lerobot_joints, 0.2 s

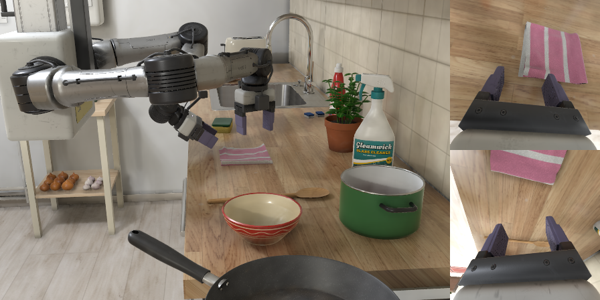R joints 99 32 -97 91 97 -88 -56, 568 -149 1042, 0 0 -100, 91 41 0, 70. L joints 99 17 -124 131 28 -92 128, 454 53 954, 82 1 -57, 1 -100 0, 70. Torso joints 400. Base. Camera 439 -1446 1415, 4 95 -32, 100 -4 -2
{"right_j1.pos": 98.7, "right_j2.pos": 32.3, "right_j3.pos": -96.9, "right_j4.pos": 91.0, "right_j5.pos": 97.3, "right_j6.pos": -87.7, "right_j7.pos": -56.2, "right_grip.pos": 75, "left_j1.pos": 99.2, "left_j2.pos": 16.7, "left_j3.pos": -124.1, "left_j4.pos": 130.9, "left_j5.pos": 27.8, "left_j6.pos": -92.0, "left_j7.pos": 128.4, "left_grip.pos": 75, "t1.pos": 400.1, "forward.pos": 0.0, "left.pos": 0.0, "turn_left.pos": 0.0}

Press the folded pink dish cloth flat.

{"right_j1.pos": 97.7, "right_j2.pos": 30.2, "right_j3.pos": -98.8, "right_j4.pos": 92.3, "right_j5.pos": 96.4, "right_j6.pos": -84.9, "right_j7.pos": -44.5, "right_grip.pos": 100, "left_j1.pos": 99.5, "left_j2.pos": 16.8, "left_j3.pos": -123.9, "left_j4.pos": 131.1, "left_j5.pos": 28.2, "left_j6.pos": -92.0, "left_j7.pos": 128.2, "left_grip.pos": 75, "t1.pos": 397.6, "forward.pos": 0.1, "left.pos": 0.0, "turn_left.pos": 0.0}
